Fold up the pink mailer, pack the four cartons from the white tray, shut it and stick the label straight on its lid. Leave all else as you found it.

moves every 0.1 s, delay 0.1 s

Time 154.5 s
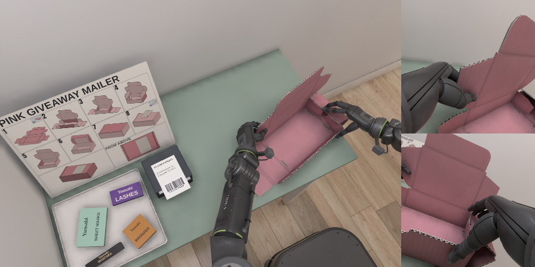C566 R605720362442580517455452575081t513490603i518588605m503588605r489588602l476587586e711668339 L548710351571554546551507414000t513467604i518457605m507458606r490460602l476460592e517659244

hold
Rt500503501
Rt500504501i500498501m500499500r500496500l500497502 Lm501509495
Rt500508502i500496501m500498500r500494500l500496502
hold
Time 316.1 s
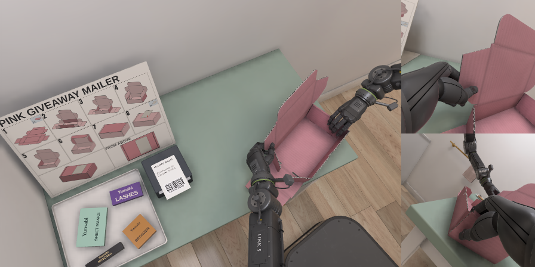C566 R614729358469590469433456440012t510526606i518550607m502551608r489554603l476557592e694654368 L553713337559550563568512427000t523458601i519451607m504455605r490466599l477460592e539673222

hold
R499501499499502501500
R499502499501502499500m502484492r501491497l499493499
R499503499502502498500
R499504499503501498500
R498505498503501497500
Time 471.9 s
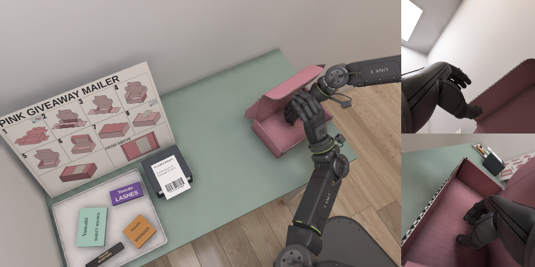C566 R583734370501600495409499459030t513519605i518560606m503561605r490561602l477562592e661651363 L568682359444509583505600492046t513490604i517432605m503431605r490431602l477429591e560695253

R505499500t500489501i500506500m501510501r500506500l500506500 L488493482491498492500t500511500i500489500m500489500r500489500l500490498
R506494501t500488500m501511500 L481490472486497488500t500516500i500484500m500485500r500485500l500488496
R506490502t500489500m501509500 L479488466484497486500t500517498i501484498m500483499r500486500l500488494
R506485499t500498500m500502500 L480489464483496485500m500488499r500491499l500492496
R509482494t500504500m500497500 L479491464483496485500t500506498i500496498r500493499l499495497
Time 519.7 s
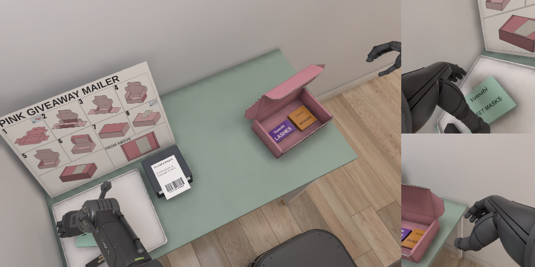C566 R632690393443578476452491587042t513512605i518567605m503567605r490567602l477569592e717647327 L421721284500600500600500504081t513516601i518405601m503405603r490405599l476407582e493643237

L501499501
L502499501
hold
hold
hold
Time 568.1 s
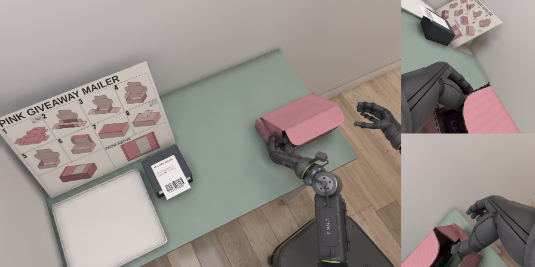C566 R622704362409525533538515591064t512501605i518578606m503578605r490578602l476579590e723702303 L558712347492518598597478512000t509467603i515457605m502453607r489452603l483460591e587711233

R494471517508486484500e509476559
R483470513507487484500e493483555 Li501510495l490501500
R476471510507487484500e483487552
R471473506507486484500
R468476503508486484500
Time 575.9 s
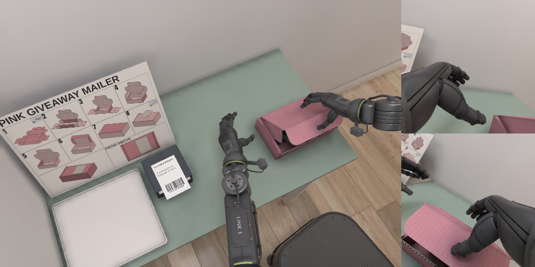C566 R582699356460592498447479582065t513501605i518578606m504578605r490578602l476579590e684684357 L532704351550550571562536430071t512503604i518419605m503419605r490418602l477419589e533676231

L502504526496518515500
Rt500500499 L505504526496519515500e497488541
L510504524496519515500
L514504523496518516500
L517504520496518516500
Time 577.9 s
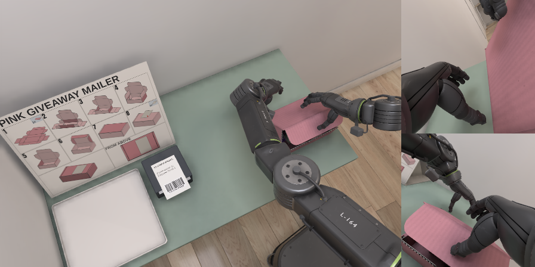C566 R583699356460592498447479582065t513500605i518578606m504578605r490578602l476579590e684684357 L560720381517598505433515427071t512503604i518419605m503419605r490418602l477419589e552659294

Rt498501500 L523512497496518515500
L522509491497517514500
L515505490498512510500
hold
hold
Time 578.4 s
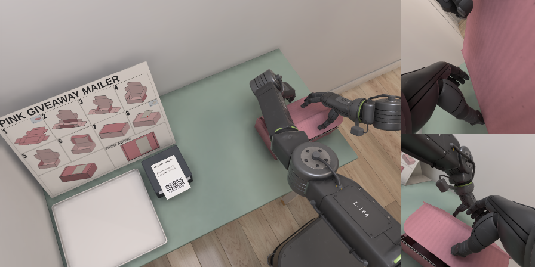C566 R583699356460592498447479582065t512500605i518578606m504578605r490578602l476579590e684684357 L567725380498600498417497445071t512503604i518419605m503419605r490418602l477419589e561658301

hold
hold
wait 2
Rt500501500 L501498497
hold
hold
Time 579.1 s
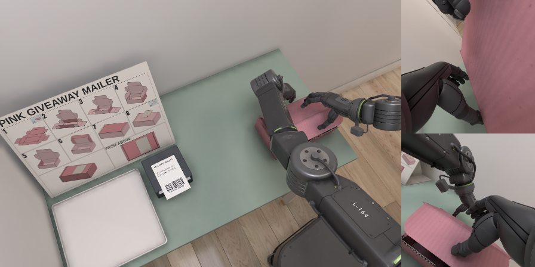C566 R583699356460592498447479582065t512500605i518578606m504578605r490578602l476579590e684684357 L567725379497600498417497445071t512503604i518419605m503419605r490418602l477419589e560657301

hold
R500503499
R500506499500501500500
R500508499
R500509499501502500500
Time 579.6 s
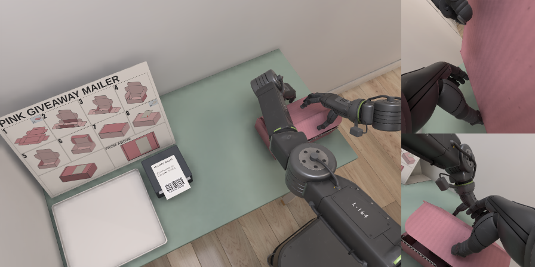C566 R583700356460592498447479582065t512501604i518578606m504578605r490578602l476579590e684684357 L567724379497600498417497445071t512503604i518419605m503419605r490418602l477419589e560657300

R500508500502502501500
R499508501503502502500
R499507502503501502500
R499508502504501503500
R499509504505502504500
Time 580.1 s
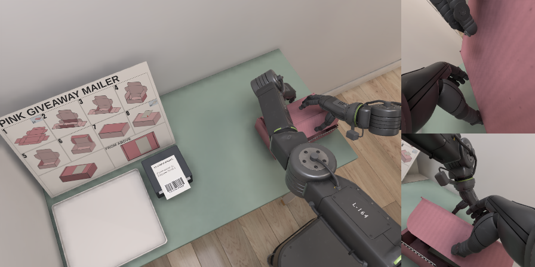C566 R582703357459591501450476583065t512501604i518578606m504578605r490578602l476579590e684686355 L567724379497600498417497445071t512503604i518419605m503419605r490418602l477419589e560657300

R498510505507503505500
R498509506508504506500t500501500
R499507505509504506500e503506494
R499504503 Lt502500500
Rt499503500
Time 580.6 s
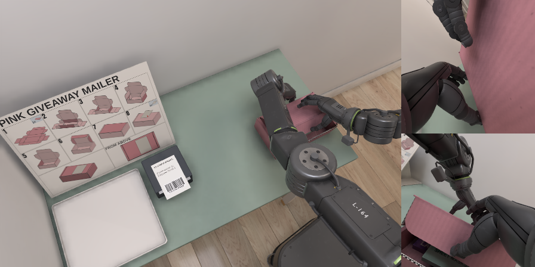C566 R582707360452587512456464582067t513498604i518578606m504578605r490578602l476579590e686689352 L567724379497600498416497445071t511503604i518419605m503419605r490418602l477419589e560657300

Rt499504500
R500500500501500501500 Lt503500501
R500500500t498504501
hold
Ri500499500m500497500r500497500l500498501 Lt504499500
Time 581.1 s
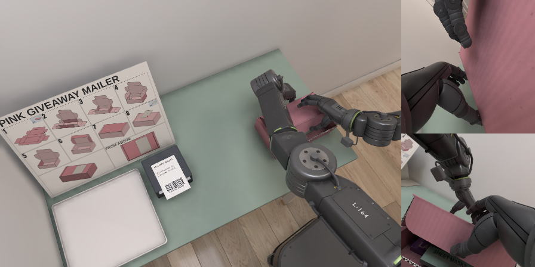C566 R581707360451586514457462582066t513499604i518578606m504578605r490578602l476579590e687689352 L567724379497600498416497445072t511504605i518419605m503419605r490418602l477419589e560657300

R501500498t499502500i500493500m500495500r500494500l500496501
R502499496501500501500t499501500i500491500m500495500l501495501 Lt504499500
R503498495502500501500i500497500m500495500r500495500l500495501 Lt504499500
R503497494i500497500m500495500r500496500l500496500 Lt504499500
R503497494502500501500t499510501m500499500r500496500l500496500
R503498494501500500500r500497500 Lt504499500
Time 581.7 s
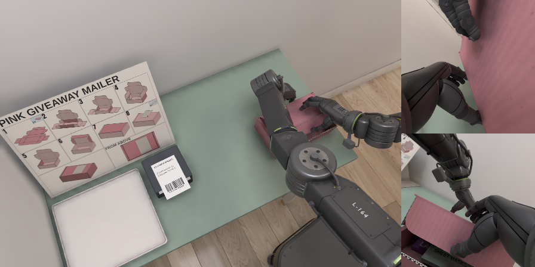C566 R582707359450586515457461581059t514499604i518571606m504571605r490571602l477572592e687690352 L567724379497600498416497445071t512503604i518419605m503419605r490418602l477419589e560657300

R501499497497498497500t500510501i500498500m500500499r500497500l500498500
R499500500492496494500t500508500i500498500m500499500l500498500
R497501502489495492500i500498500m500498500r500498500l500498500 Lt505500500
R496502502488495491500t499506499i500498499r500499500
R496502502488494491500t499507499i500497499m500498500r500499500l500498500
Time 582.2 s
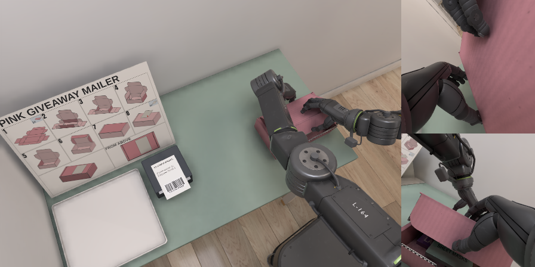C566 R583706358455589507452469582050t514506605i518567606m504570605r490568602l477568592e687688353 L567724379497600498416497445071t512502604i518419605m503419605r490418602l477419589e560657300

R497503501488494491500t499508500m500497500l500497500
R498505500491496494500t500508500i500497500m500496500l500497500 Lt505500501
R500508498l500497500
R500510497i500498500e500499500
R501511496499499499500
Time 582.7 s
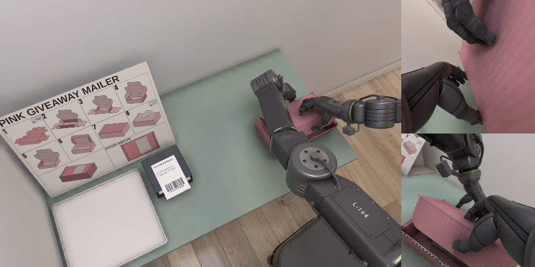C566 R582708358464593492444486582046t513507605i518564605m504568605r490568602l477564592e684685356 L567724379497600498416497445071t512503605i518419605m503419605r490418602l477419589e560657300

R500509497
hold
hold
hold
R501504500502501502500
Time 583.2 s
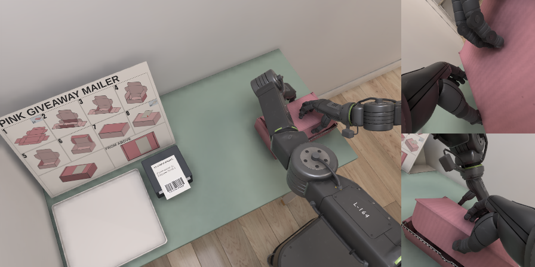C566 R582710357465593491444486582046t514507605i518563605m504567604r490568602l477563592e685685356 L567724379497600498416497446071t512503605i518419605m503419605r490418602l477419589e560657301

R502506500505503505500
R502507499506503505500 Lt506499500
R502508498504502503500
R502508498503501502500
R502508498502501502500
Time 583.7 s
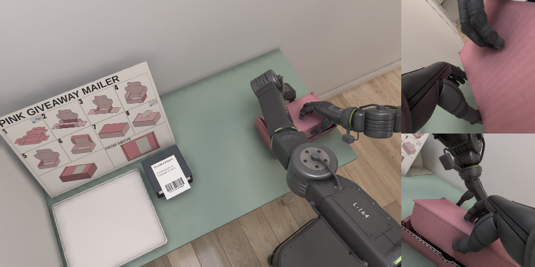C566 R583712357460592498447479582046t514506605i518563605m504567605r490567602l477563592e687687354 L567724379497600498416497446071t512502605i518419605m503419605r490418602l477419589e560657301

R502509497502502502500t499507499 Lt506500500
R502509496502502502500
Rt500508500r499499500
Rt500508500i500501500r499499500
Rt500506500m499498500r499500500 Lt506500500
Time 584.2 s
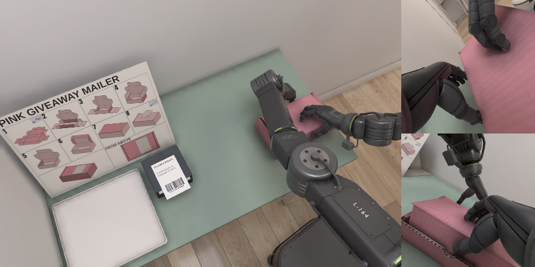C566 R583714355457590502449474582047t513506604i518563605m504568605r490569602l477563592e688690351 L567724379498600498416497446071t513502604i518419605m503419605r490418602l477419589e560657301

Ri500502500
Ri500501500
Rt500507500l500501500
R502502498497499497500t500503501i500504501m499501501r500502501l500504500
R504502496494497495500t500497501i500511501m499508501r500508501l500512500
R504502495493497495500t500492500i500515500m499512500r500511500l500517497 Lt505500500
R504501496494497496500i500512500m500511500r500509500
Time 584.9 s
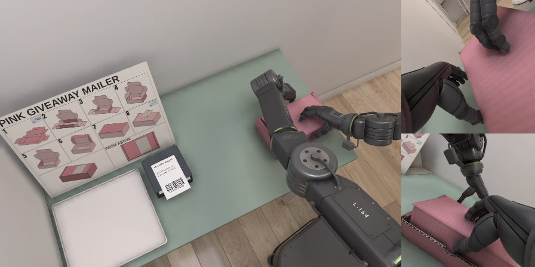C566 R584715355459591500447477582052t513506605i518569606m504571605r490573603l477569592e688689352 L567724379498600498416497445071t514503604i518419605m503419605r490418602l477419589e560657301

R503501496495498496500t500494499m500508499
R503500496495498497500i500502500m500505500r500502500 Lt501500501
R503502496495498497500m500501500l500501500
R502504497496498497500m500498500 Lt500499501
R501507497496499497500r499497500 Lt499499500
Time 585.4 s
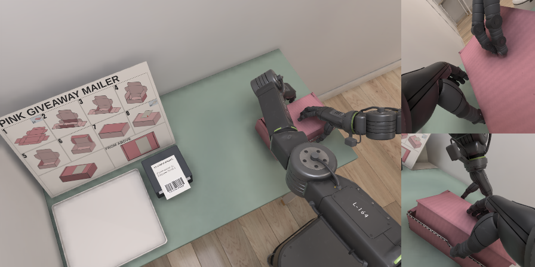C566 R586715353464593491443486581073t513497604i518581606m504585605r490585602l477582589e689688353 L567724379497600498416497445072t516504605i518419605m503419605r490418602l477419589e560657300

R501508497496499497500m500495500r499496500
R501509497r499495501 Lt498499499
R501510498498499498500m499495501
R501510498r499494501 Lt498500500
R500510498498499499500m499497501r499493501 Lt499501500
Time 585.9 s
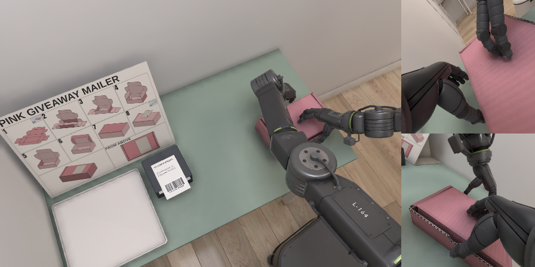C566 R586718353468594487442491581072t513497604i518581606m504582605r490585601l477582589e689688353 L567724379497600498417497445070t514502604i518419605m503419605r490418602l477419589e560657300

R500507497
R500507497498500499500r499493501
Rr499492502
hold
Rr499491502
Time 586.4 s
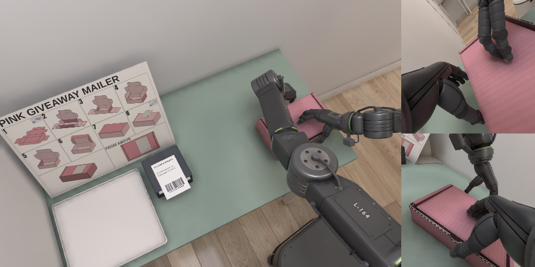C566 R586719353468594487441491580072t513497604i518581606m503581605r490585601l477582589e689688353 L568724379497600498417497445071t513503605i518419605m503419605r490418602l477419589e560657301

Rt500504500i500499499m500496500r499492501
R500507498500500500500t500506500i500496499m500494500r500492501l500496502
R499508499502501502500t500506500i500496500m500495500r500493501l500494503e502503498
R498508499504502504500t500505500i500494500m500494500r500493501l500498501e503504496
R498508499505502505500r499493501l500497501
R498508499507503507500t500504500i500498500m499498500r499491501
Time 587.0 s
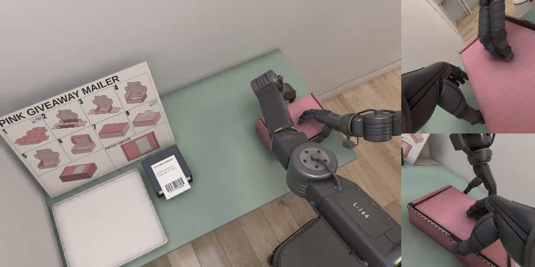C566 R586720353465593492443485581061t513504604i518576605m504578605r490582601l476577591e689689352 L567724379497600498417497445071t513503605i518419605m503419605r490418602l477419589e560657300

R498509499509504508500t500512500i500495501m499496501
R499507498507504506500t500517499i500492500m500496500r499490501l500496500
R499506499t499513499i500495500m500497500
R499505500500501501500t499505500i500501500m500498500
hold
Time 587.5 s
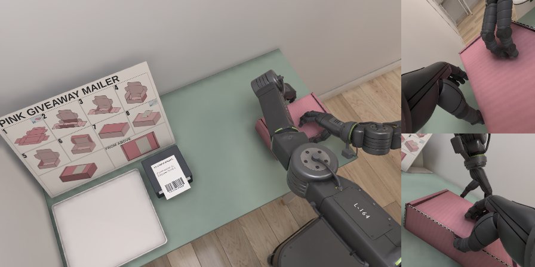C566 R585721353456590505449470580048t514511604i518567605m504575605r490578602l477572592e691693348 L568724379497600498417497445071t513503605i518419605m503419605r490418602l477419589e560657301

Rt499502500i500503500m500500501
Rt499501500i500502500m500501501
Rt499500500i500502500
Ri500502500
Rt499500500m499502500
Ri500501500 L499499499t500497500i500503500m500502500r500504500l500503501
R500503498497499499500t500499500i500502500r499494500l500501500 L496498500500498500500t500492500i500508500m500508500r500509500l500508502
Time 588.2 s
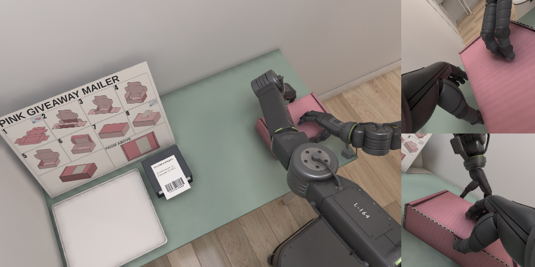C566 R585721353455589505449470580053t513508604i518573606m504575605r490577602l476572591e691693348 L567724379497600498417497445071t513503605i518419605m503419605r490418602l477419589e560657301

R501502497496499498500t500496500i500503500r499498500l500504500 L493496500500496500500t500488500i500512500m500512500r500512500l500507502
R501501496496499497500t500495500i500503500m500501500r499499501l501504500 L490495501500495500500t500496500i500502500m500501500r500505500l499501500
R502499495496499497500r499499501 L487493500501494500500t501482499i500509500m500504500r500505500l499501499
R503491494496498497500l500502499 L479483495505491498500t500497500i500503500m500504500l499500499
R504481494497497498500m500499501r500496501 L471471489509487496500t500491499i500506499m500505499r500502500l499500499
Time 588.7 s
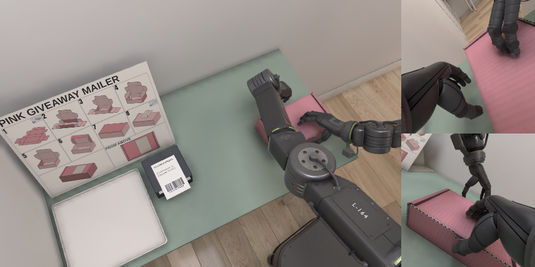C566 R585721352458591501447474581061t513503604i518576606m503577605r490580602l477576591e691692349 L563723380498600498420497440044t513486605i518431606m503428606r490430602l478430593e559656300

R503468497500492499500r500497500 L463463480512484494500t499505500i500499500m500502500
R503460501504486500500r500499500e507476523 L460464473513483492500i500499500l499497499
R511465513506482500500e520467527 L460470467513483492500
R521475524507480500500r500501500 L461477464513484492500t500502500
R529485531506480500500 L462481463513484492500
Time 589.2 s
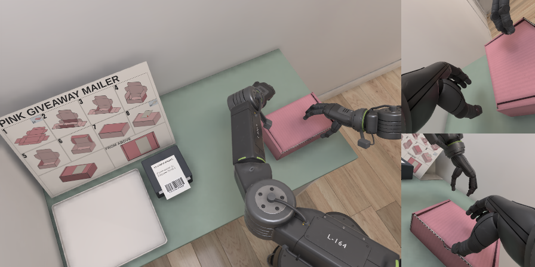C566 R588707354459591497434473570061t513502604i518576606m503576606r489576602l477575592e694685356 L547709371505599516438516423045t512490605i518432605m503431606r490431602l478432594e535650279

R532489534506480501500 L462483462513484492500
R534490535506480501500 L464484459513483492500
R534491535507479501500 L467485456513483493500
R535491535507479500500 L474487451512484493500l499497499
R534492535506480501500 L480489447512484493500l499497499
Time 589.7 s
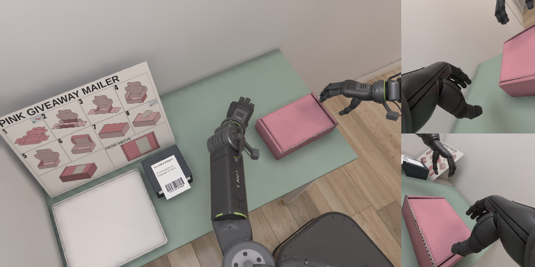C566 R602703368461592494416467542061t513502604i518576606m503576606r489577602l477575592e713666362 L531701354508592538461538416046t512490604i518432605m503431606r490431602l478432593e524650251

R532492533506483501500 L485490449511485493500l499497499
R530493531505485501500 L489492453511487494500l499497499
R525493526505488501500 L491493457510488494500l499497499
R515495516503492501500 L491493457510488494500l499497499
L490493457510487494500
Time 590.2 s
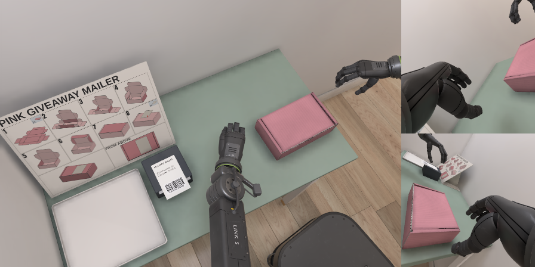C566 R615700382461592492409463518061t513502604i518576606m503576606r489577602l477575592e722648364 L525697334507584554484554418046t512490604i518432605m503431606r490431602l477432594e524652223

L492494466507490496500
L494497480
hold
L500500499501500500500
R501500500
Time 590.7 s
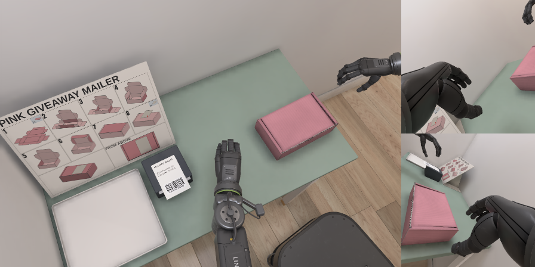C566 R615700383461592492408463515061t513502604i518576606m503576606r489577602l477575592e722648363 L522695324504579561495561421046t512490604i518432605m503431606r490431602l477432594e529654209

hold
hold
hold
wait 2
R501499499 L501501500
hold
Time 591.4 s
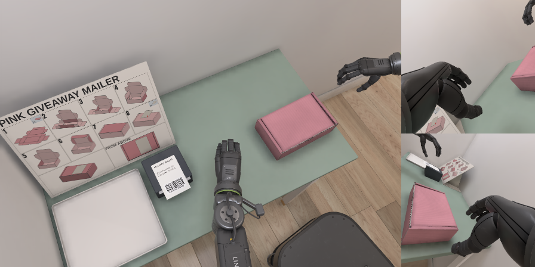C566 R616700383461592492408463515061t513502604i518576606m503576606r489577602l477575592e722648363 L522695324504579561495562421046t512490604i518432605m503431606r490431602l477432594e530655208

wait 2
L500499499i500499500
Lt500503501i500496501m500498500r500502500
Lt500510501i501489501m500492501r500517494l502510499
Lt500516499i502483499m501485500r501530479l504527489
Lt500516498i502485498m502483499r502529463l505535470
Lt500511498m502487499r501516464l502522461
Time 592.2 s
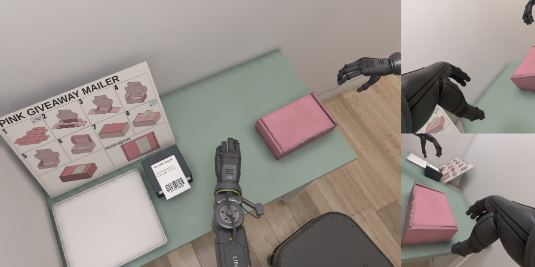C566 R616700383461592492408463515061t513502604i518576606m503576606r489577602l477575592e722648363 L522695324504579561495562421065t512499605i519420606m504423606r490450594l480446592e530655209

Lr501505480l500506472
Li500499500m500498500l500500488
Lr500500498l500499496
Li500501501r500500496l501499497
L499502493502498500500t500494501i500509501m500506500
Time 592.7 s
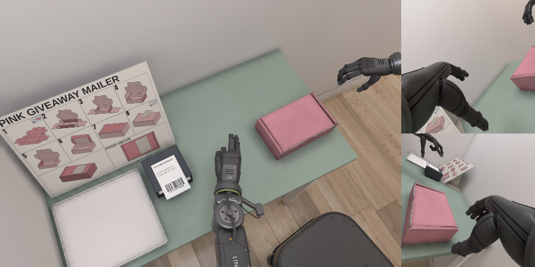C566 R616700383461592492408463515061t513502604i518576606m503576606r489577602l477575592e722648363 L522695324504579561495562421081t512510603i520411604m505410605r492466559l482468553e530655209

L495506484505495501500t500489501i500513501m500512500e512514484
L491510474508492501500t500488501i500512500m500512500e521524475
L487513467511490502500t500488500i500511500m500512500
L482516461513487503500t500488500i500511500m500512500
L478518456514485504500t500488500i500512500m500512500
